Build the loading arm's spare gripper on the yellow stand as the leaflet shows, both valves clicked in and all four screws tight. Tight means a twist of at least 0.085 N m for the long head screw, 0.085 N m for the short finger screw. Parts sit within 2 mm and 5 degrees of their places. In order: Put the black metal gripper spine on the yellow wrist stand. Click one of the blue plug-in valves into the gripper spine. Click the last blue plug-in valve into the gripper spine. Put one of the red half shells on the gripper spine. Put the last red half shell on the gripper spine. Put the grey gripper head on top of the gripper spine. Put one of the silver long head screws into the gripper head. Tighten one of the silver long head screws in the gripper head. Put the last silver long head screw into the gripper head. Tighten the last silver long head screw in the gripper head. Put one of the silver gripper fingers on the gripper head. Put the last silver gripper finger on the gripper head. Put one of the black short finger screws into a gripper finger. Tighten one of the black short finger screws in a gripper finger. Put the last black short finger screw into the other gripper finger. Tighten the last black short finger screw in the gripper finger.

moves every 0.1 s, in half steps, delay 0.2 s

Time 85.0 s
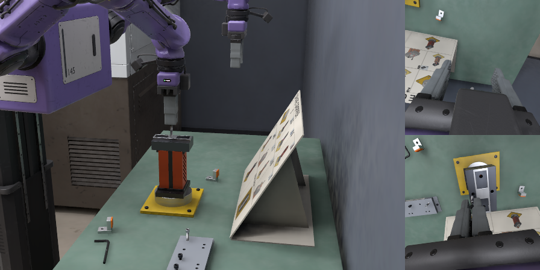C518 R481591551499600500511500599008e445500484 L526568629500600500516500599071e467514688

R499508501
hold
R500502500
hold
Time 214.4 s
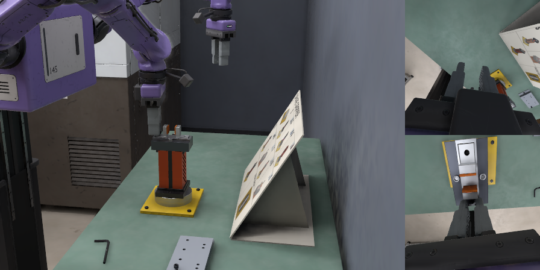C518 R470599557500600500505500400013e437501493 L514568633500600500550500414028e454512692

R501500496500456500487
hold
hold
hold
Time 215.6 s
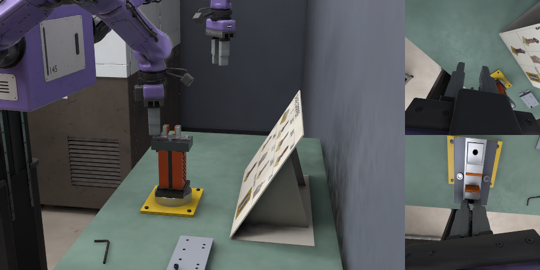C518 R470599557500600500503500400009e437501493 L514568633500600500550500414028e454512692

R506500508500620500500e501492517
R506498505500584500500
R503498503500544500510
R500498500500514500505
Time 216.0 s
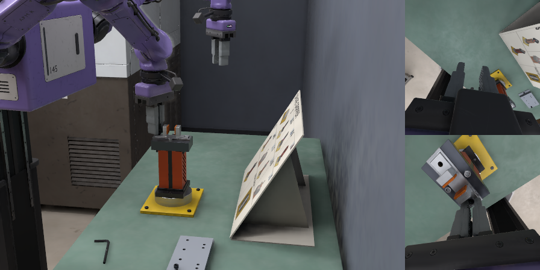C518 R471599559500600500433500425009e438499497 L514568633500600500550500414028e454512692

hold
hold
hold
hold
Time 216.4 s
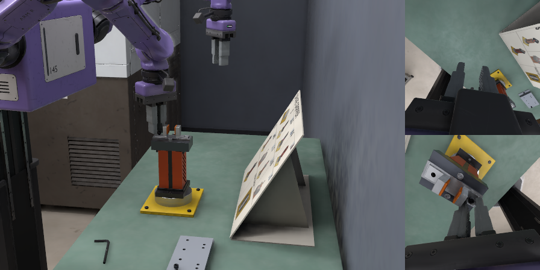C518 R471599560500600500420500440014e438499497 L514568633500600500550500414028e454512692

R498502496500456500500
R495502493500414500500
R492502490500382500500
R494500489500376500500
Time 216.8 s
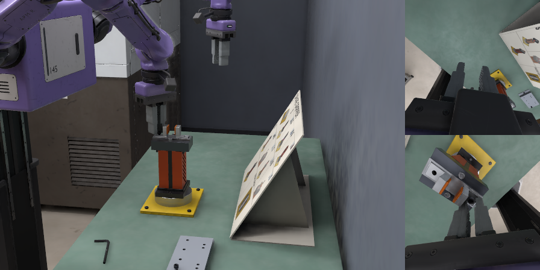C518 R471599559500600500429500430014e438499497 L514568633500600500550500414028e454512692

R497500489500374500500
R499500489500374500500e496504486
R502500489500372500500e497502489
R502500489500380500500
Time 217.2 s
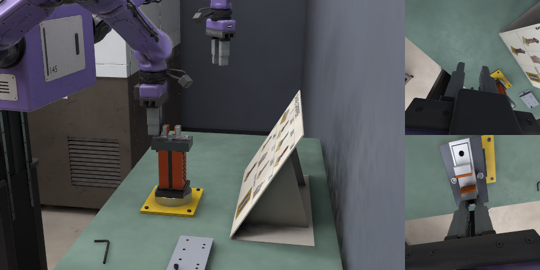C518 R470600558500600500495500400014e437501494 L514568633500600500550500414028e454512692

R502500491500416500500
R501500496500456500486
hold
hold
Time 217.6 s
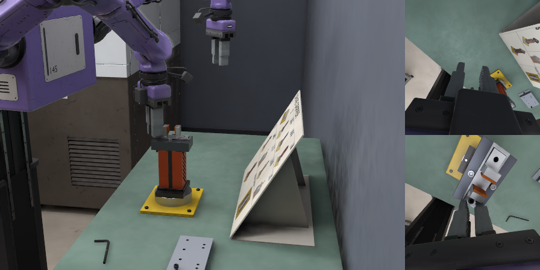C518 R470600556500600500555500417014e437502492 L514568633500600500550500414028e454512692

hold
R500498500500508500500
R499498504500544500500
R498498509500584500500
R498498511500614500500
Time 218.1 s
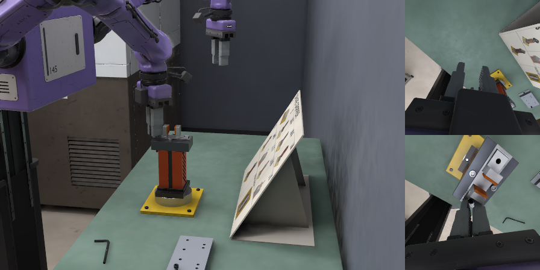C518 R470600556500600500557500418009e437502492 L514568633500600500550500414028e454512692

R499498513500624500500e501490517
R502498513500626500500
R503500511500626500500
R505500510499626499500
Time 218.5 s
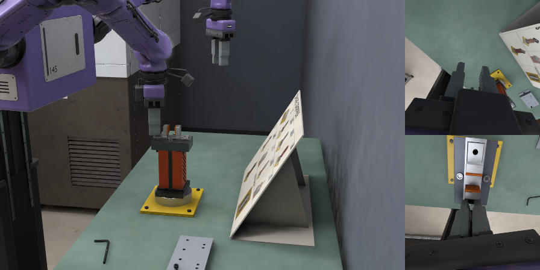C518 R470600557499600500503500400009e437501493 L514568632500600500550500414028e454512692

R506500508499620499500
R506498505500584500500
R503498503500544500510
R500498500500514500505
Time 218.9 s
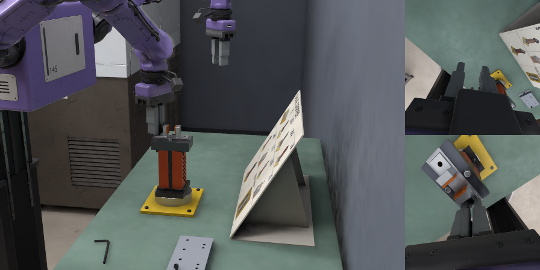C518 R470600559500600500433500425009e438500496 L514568633500600500550500414028e454512692

R499500499500496500500
R496500496500456500500
R494500495500416500500e497500492
R494500492500386500500e497502489
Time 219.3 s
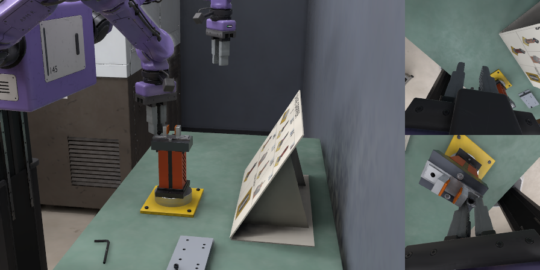C518 R471599560500600500421500439014e438500497 L514568633500600500550500414028e454512692

R497500489501376499500e496502486
R498500487501374499500
R498500487500372500500
R499500489500372500500
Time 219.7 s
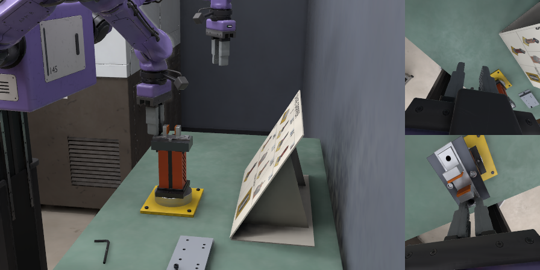C518 R470599558500600500467500406014e437500495 L514568633500600500550500414028e454512692

R502500489500380500500
R502500491500416500500
R501500496500458500486
hold
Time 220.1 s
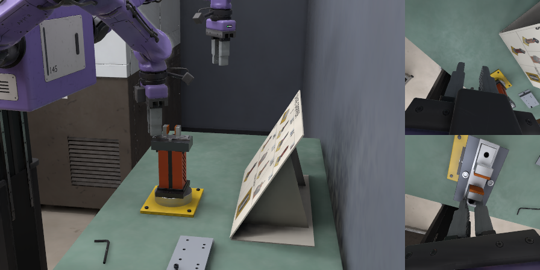C518 R470599556500600500541500409014e437502492 L514568633500600500550500414028e454512692

R500500500500498500500
hold
R500500500500506500500
R499500504500542500500
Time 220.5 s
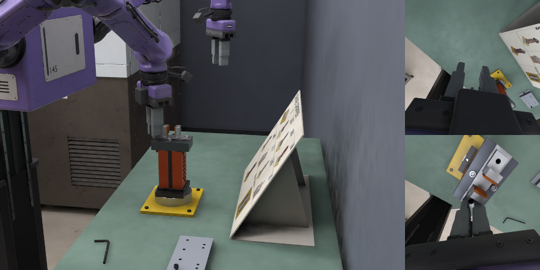C518 R470600556500600500558500418009e437502491 L514568633500600500550500414028e454512692

R496500507500584500500e499492513
R498500511500614500500
R499500513500624500500
R502500513500626500500
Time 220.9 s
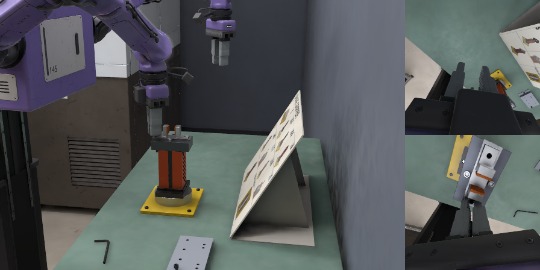C518 R470600557500600500531500405009e437502492 L514568632500600500550500414028e454512692

R503500511500626500500
R506500511500626500500e502490518
R508500510500620500500
R506500505500586500500
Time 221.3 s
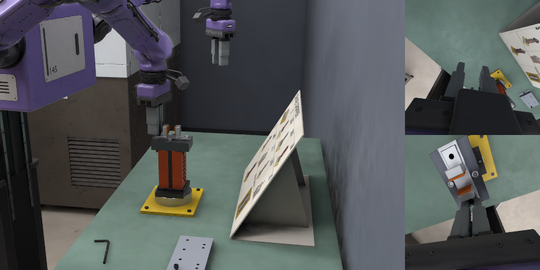C518 R470600559500600500457500410008e438501495 L514568633500600500550500414028e454512692

R503500503500544500510
R501500501500514500505
R499500499500494500500
R496500496500456500500
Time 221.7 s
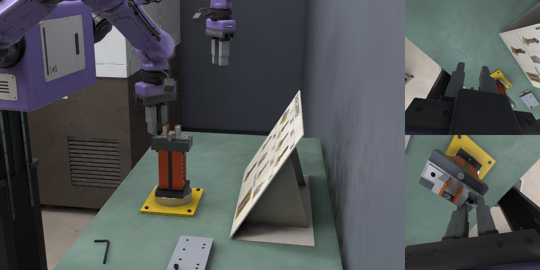C518 R471600560500600500420500440018e438499497 L514568633500600500550500414028e454512692

R493500493500416500500
R492500490500386500500
R497500489500376500500
R498500487500374500500e496504486
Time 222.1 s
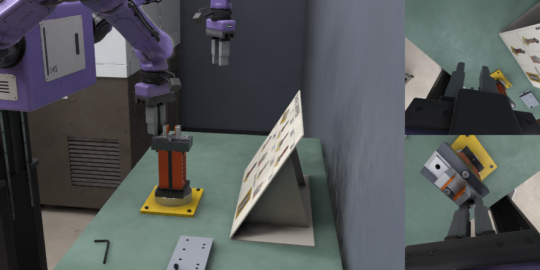C518 R470600559500600500442500419013e438500496 L514568633500600500550500414028e454512692

R499500489500374500500e497502489
R499500489500374500500
R502500489500380500500
R502500491500414500500
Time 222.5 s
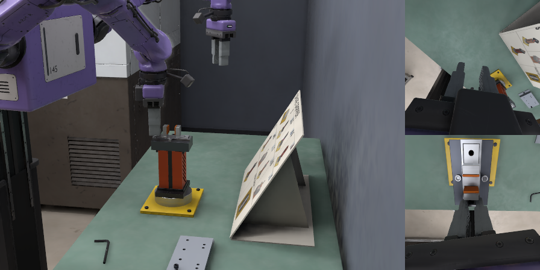C518 R470600557500600500514500401013e437501493 L514568633500600500550500414028e454512692

R501500496500456500487
hold
hold
hold
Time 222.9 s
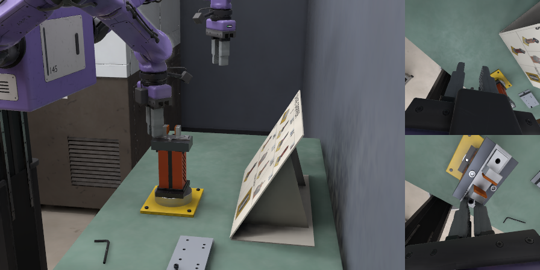C518 R470600556500600500558500418009e437502492 L514568632500600500550500414028e454512692

R500498500500508500500
R499498504500542500500
R498498509500584500500
R498498511500614500500e501492514
R499500513500624500500e501490517
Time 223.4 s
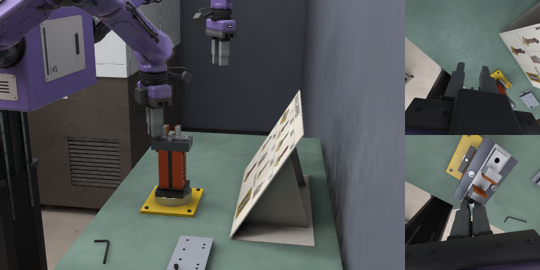C518 R470600556500600500552500414009e437502492 L514568633500600500550500414028e454512692

R502500513500626500500
R503500511500626500500
R506498511500626500500
R508498510499620499500
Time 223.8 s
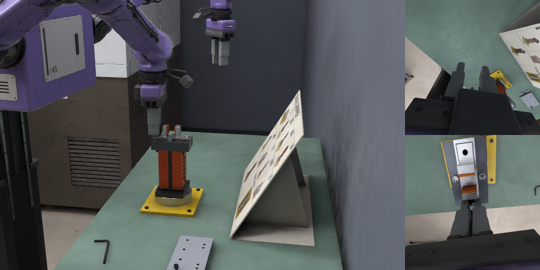C518 R470600558500600500483500401009e438501494 L514568633500600500550500414028e454512692

R506498505499584499500
R503498503499544499510
R500498500500512500505
R500500500500502500500
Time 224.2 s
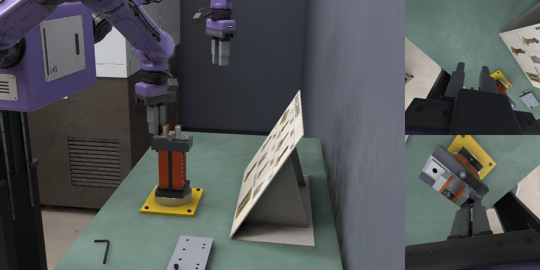C518 R471600560500600500424500435009e438500497 L514568633500600500550500414028e454512692

hold
hold
hold
R496500496500456500500
R493500493500414500500e497500492
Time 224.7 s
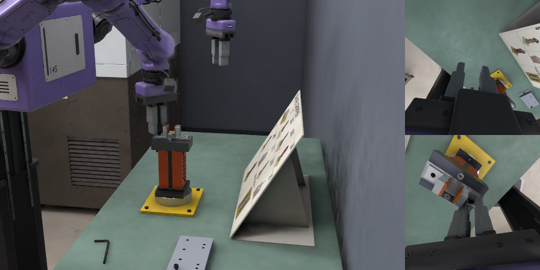C518 R471600560500600500420500440014e438500497 L514568633500600500550500414028e454512692

R491500489500382500500e496502486
R494500489500376500500e495502485
R497500489500374500500e496506483
R499500489500374500500e496506483
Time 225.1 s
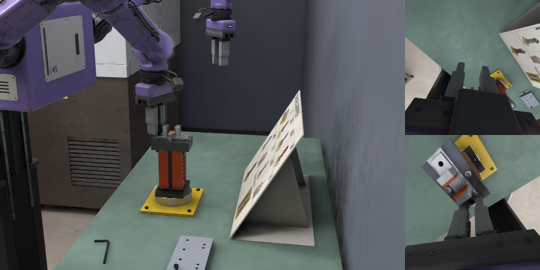C518 R470600559500600500450500413014e438500496 L514568633500600500550500414028e454512692

R501500487500374500500e498506485
R502500489500380500500e498506485
R502500491500416500500e498504490
R501498496500456500486
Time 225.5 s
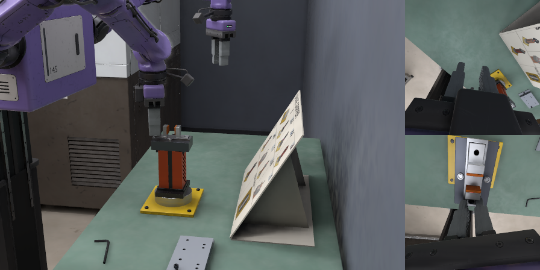C518 R470600557500600500524500403014e437501493 L514568633500600500550500414028e454512692

R501498499
hold
hold
R500498500500508500500
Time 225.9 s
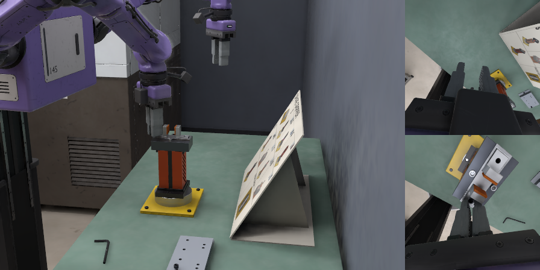C518 R470600556500600500558500418008e437502492 L514568633500600500550500414028e454512692

R499498504500542500500
R498498509500584500500
R498498511500614500500
R499498513500624500500
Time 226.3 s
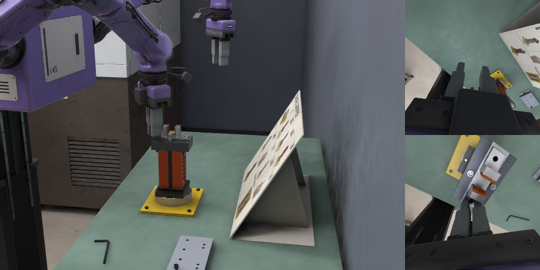C518 R470600556500600500546500411008e437502492 L514568633500600500550500414028e454512692

R501498511501626499500e501490517
R503498511501626499500e499488518
R505498510500626500500
R506498508500620500500
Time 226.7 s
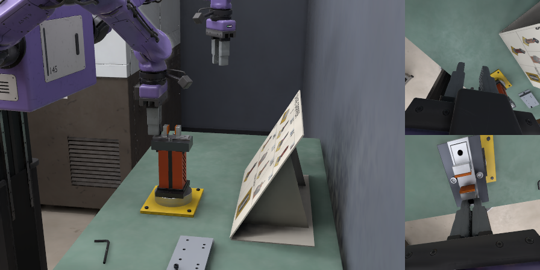C518 R470600558500600500474500403008e438501494 L514568633500600500550500414028e454512692

R506498505500584500500
R503498503500544500510
R500498500499514499505
hold
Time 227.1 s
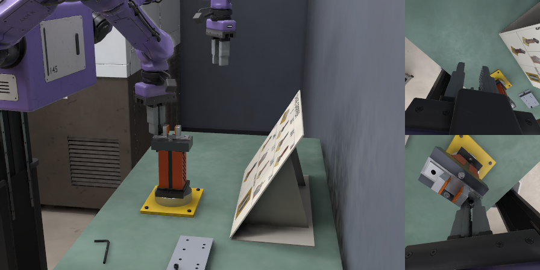C518 R471600560500600500422500437008e438500496 L514568633500600500550500414028e454512692

hold
R500500500500492500500
R497500497500456500500
R495500493500416500500
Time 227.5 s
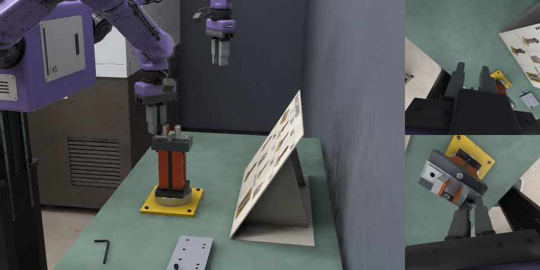C518 R471599560500600500420500440013e438499497 L514568633500600500550500414028e454512692

R492502490500386500500
R494500489500376500500
R497500489500374500500e496504486
R498500487500374500500e496502486
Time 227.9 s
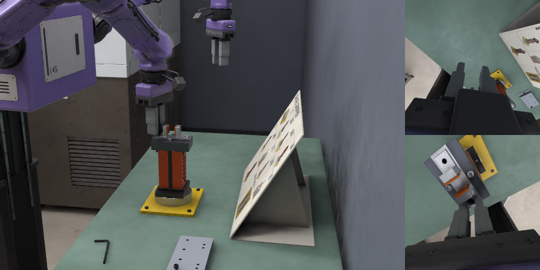C518 R470600559500600500458500409013e438500495 L514568633500600500550500414028e454512692

R501500487500374500500e498504487
R502500489500380500500e498506487
R504500493500416500500
R501500496500456500487
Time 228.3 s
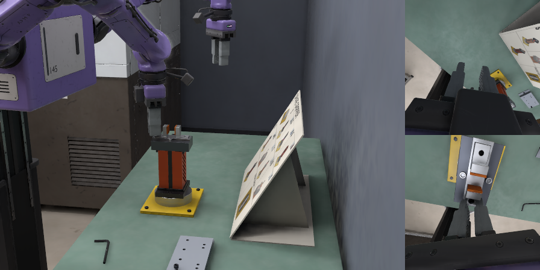C518 R470600556500600500533500405013e437501493 L514568633500600500550500414028e454512692

hold
R500500500
hold
R500500500500508500500
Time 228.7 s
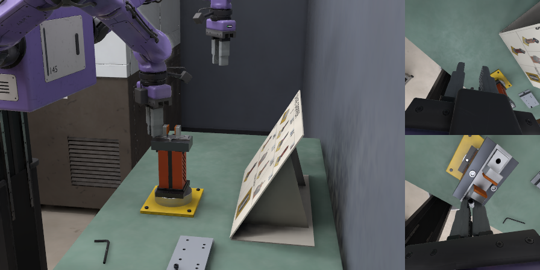C518 R470600556500600500558500418009e437502491 L514568633500600500550500414028e454512692

R499500504500542500500
R496500507500584500500
R498500511500614500500
R499500513500624500500e502492515
R501500511500626500500e502490518
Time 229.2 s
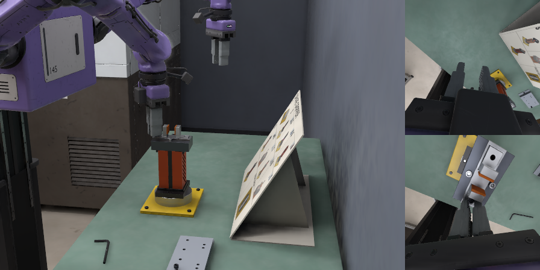C518 R470600556500600500539500408009e437502492 L514568633500600500550500414028e454512692

R503500511500626500500e502490518
R506498511500626500500e501492517
R508498510500620500500e502494515
R506498505500584500500e501496511
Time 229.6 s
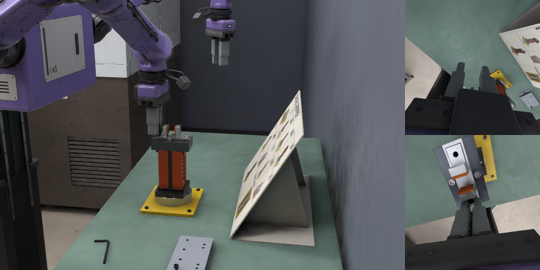C518 R470600558500600500465500406009e438500495 L514568633500600500550500414028e454512692

R503498503500544500510
R500500500500514500505
hold
hold
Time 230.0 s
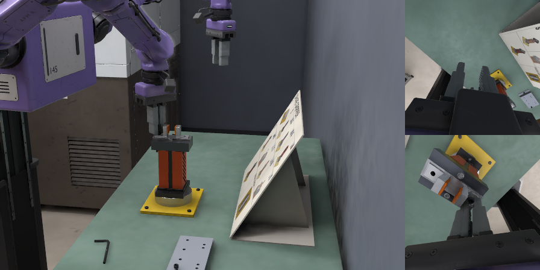C518 R471600560500600500421500439014e438500497 L514568633500600500550500414028e454512692

R499500499500492500500
R497500497500456500500
R494500495500416500500
R492500490500386500500
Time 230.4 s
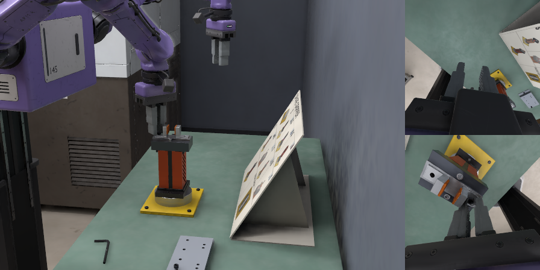C518 R471600560500600500421500439014e438500497 L514568633500600500550500414028e454512692

R495500487500376500500
R498500487500374500500e496502486
R498500487500374500500
R501500487500372500500
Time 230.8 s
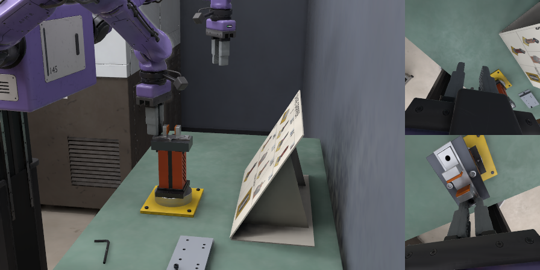C518 R470600558500600500467500406014e438501494 L514568633500600500550500414028e454512692

R502500489500380500500
R504500493500416500500
R503500497500456500486
hold
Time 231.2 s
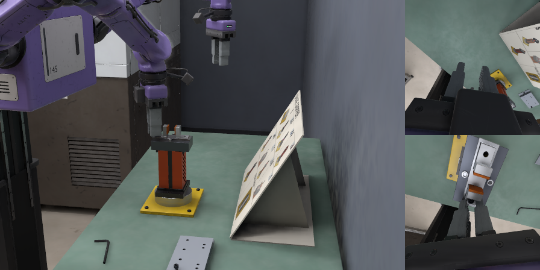C518 R470600556500600500541500409014e437502492 L514568633500600500550500414028e454512692

hold
hold
R499500501500508500500
R499500504500544500500
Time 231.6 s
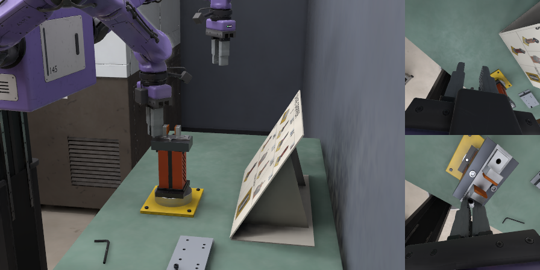C518 R470600556500600500558500419008e437502491 L514568633500600500550500414028e454512692

R496500507500584500500e500492508
R496500510500614500500e499490513
R498500511500624500500e501490514
R501500511500626500500e502492515
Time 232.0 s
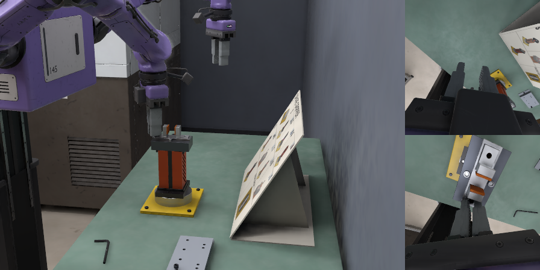C518 R470600556500600500530500405008e437502492 L514568633500600500550500414028e454512692

R503498511500626500500
R506498511500626500500
R508498510500620500500
R506498505500584500500
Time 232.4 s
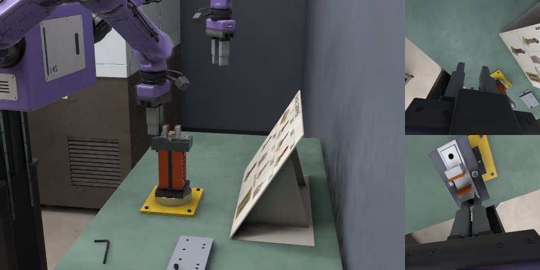C518 R470600559500600500457500410008e438501495 L514568633500600500550500414028e454512692

R503498503500544500510
R500500500500514497505
hold
hold
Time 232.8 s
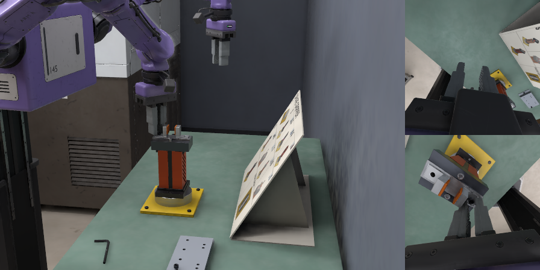C518 R471600560499600500420500439018e438500496 L514568633500600500550500414028e454512692

hold
hold
R497498497499456501500
R494498495499414501500
R492500490500382500500e496504486
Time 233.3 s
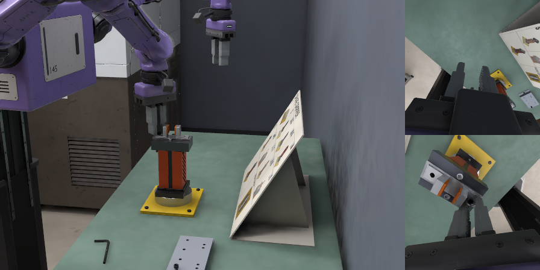C518 R471600560501600500420500440013e438500496 L514568633500600500550500414028e454512692

R494500489501376501500e495504485
R498500487500374500500e495504485
R499500489500374500500e498506485
R501500487500372500500e498506485
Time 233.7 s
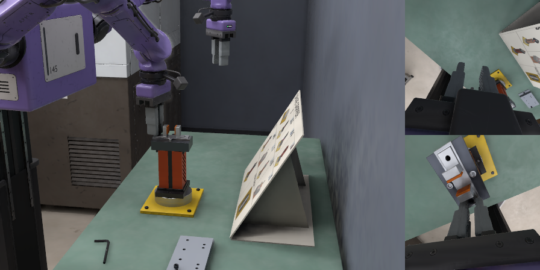C518 R470600558500600500467500406013e438501494 L514568633500600500550500414028e454512692

R502500489500380500500e498506487
R502500491500416500500
R501500496500456500487
hold
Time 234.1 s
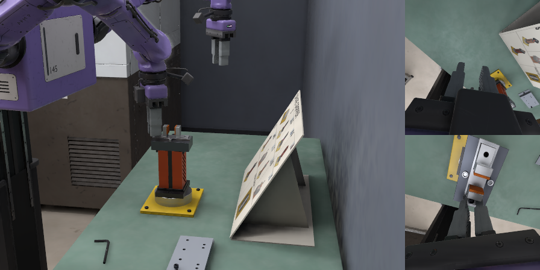C518 R470600556500600500541500409013e437502492 L514568633500600500550500414028e454512692

hold
hold
hold
hold
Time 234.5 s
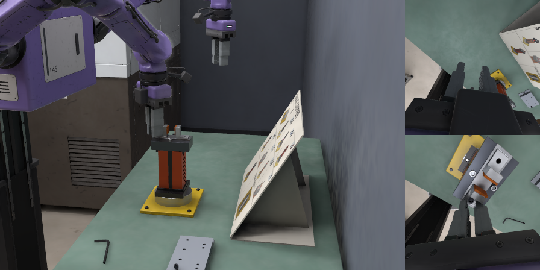C518 R470600556500600500558500419013e437502491 L514568633500600500550500414028e454512692

R500500500500508500500
R499500504500544500500
R498500509500584500500
R498500511500612500500
